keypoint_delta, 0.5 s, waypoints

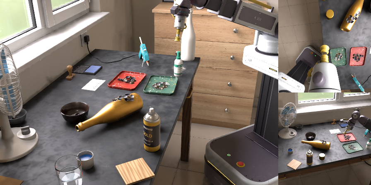R 143 406 1242, -14 92 -37, -98 -8 19, 40. Camera 716, -1 46 89, 100 3 0

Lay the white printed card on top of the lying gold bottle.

R385576588406506543420457538
